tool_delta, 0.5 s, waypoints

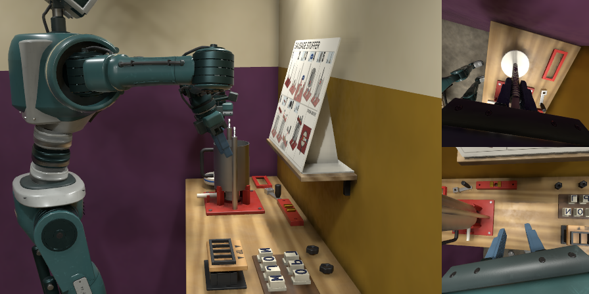R 8 285 1347, 39 91 13, 32 0 -95, 40. L -15 322 1821, 0 100 0, 100 0 9, 18. Base. Camera 1326, 0 20 98, 100 1 0

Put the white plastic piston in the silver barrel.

R500501499500500500500 L496490460500499501490 B500500500
